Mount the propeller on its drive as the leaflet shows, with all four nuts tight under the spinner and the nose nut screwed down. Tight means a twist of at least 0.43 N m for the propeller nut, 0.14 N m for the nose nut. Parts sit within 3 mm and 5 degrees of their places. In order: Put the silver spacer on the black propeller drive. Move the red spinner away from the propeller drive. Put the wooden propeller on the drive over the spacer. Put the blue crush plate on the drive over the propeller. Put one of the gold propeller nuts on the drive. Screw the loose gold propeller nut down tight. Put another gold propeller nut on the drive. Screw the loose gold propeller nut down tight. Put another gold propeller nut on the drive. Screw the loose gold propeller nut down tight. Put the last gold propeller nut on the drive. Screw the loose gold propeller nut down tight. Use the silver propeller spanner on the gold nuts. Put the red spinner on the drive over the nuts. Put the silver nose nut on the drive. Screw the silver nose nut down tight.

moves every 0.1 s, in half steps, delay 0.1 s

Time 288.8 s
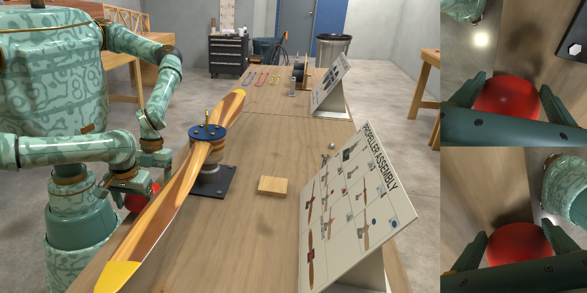C526 R442634425505598519403500525085e373570390 L448634448496598480597500476085e457552524

R501400531 L500396525
R514396533 L513394526
R524398534 L521398528
R534398538 L532398532
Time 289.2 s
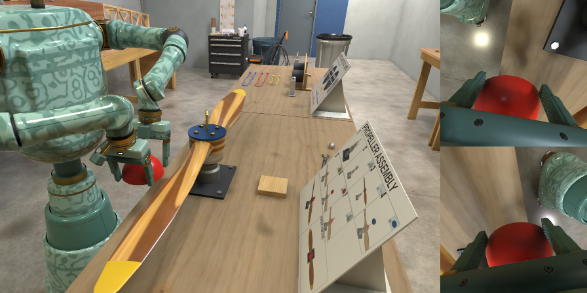C526 R443614431505598519403500525085e375561387 L449614454496598480597499476085e462539532

R542398540 L538400535
R546402540 L542404535
R548406541 L543408534
R550410542 L547412535
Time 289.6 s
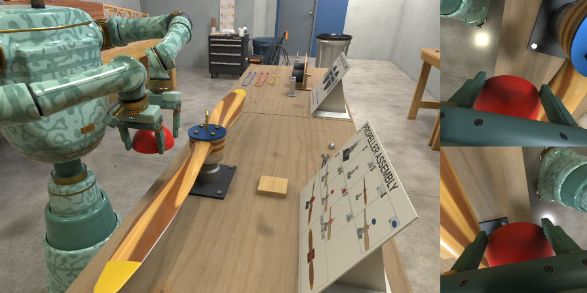C526 R452594438505598519403500525085e385551391 L457594461495598480597500476085e465526542

R552414546 L550418537
R560426552 L558432544
R567444556 L563446547
R576466561 L572464555
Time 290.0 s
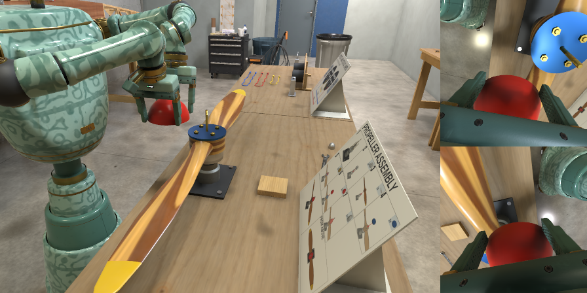C526 R463578447504598519403500525085e397540400 L469579470495598480597500475085e465518551

R581484564 L579480559
R582496562 L579494559
R578500558502500497500 L573500553
R563506547 L558506540
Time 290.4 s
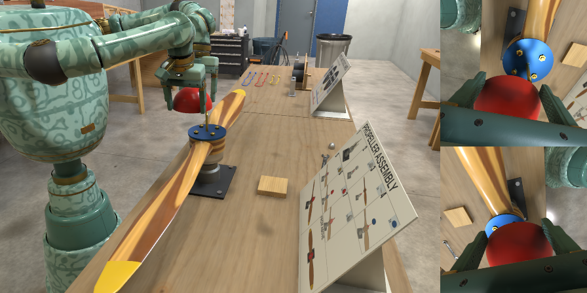C526 R481576460504598520403499525085e412533424 L487576483495598480597500475085e466517562

R545512535 L540510527
R523524520 L520522514
R510534510 L507532504
R504540505 L498540499e502512501
